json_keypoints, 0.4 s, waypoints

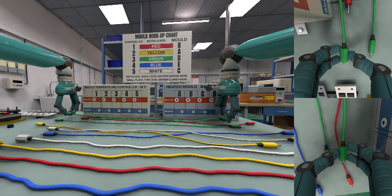R 586 -281 32, 5 0 -100, 100 -7 5, 12, tips 0 -15 145, 12 15 147, -12 14 146. L 651 432 33, 8 -1 -100, -98 19 -8, 12, tips 0 17 145, 12 -13 147, -12 -11 147. Base. Camera 183 6 127, 100 6 -5, 6 -100 0
{"right": {"points": [579.6, -281.4, 151.8, 569.8, -280.0, 31.2, 601.9, -282.2, 32.8], "thumb": [0.0, -14.7, 145.1], "index": [11.5, 15.2, 146.5], "middle": [-11.5, 14.1, 146.4]}, "left": {"points": [641.7, 434.1, 152.9, 635.3, 435.5, 32.1, 666.2, 429.5, 34.5], "thumb": [0.0, 16.7, 145.0], "index": [11.5, -12.6, 147.1], "middle": [-11.5, -11.4, 146.6]}, "base": [0.0, 0.0, 0.000]}

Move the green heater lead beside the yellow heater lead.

{"right": {"points": [575.9, -279.4, 168.7, 572.1, -278.4, 48.4, 592.0, -279.8, 49.4], "thumb": [0.0, -0.6, 139.0], "index": [11.5, 4.1, 142.6], "middle": [-11.5, 3.7, 142.6]}, "left": {"points": [636.4, 433.6, 170.7, 635.7, 433.9, 50.3, 655.3, 430.1, 51.8], "thumb": [0.0, 2.0, 139.0], "index": [11.5, -2.4, 143.5], "middle": [-11.5, -0.6, 141.6]}}
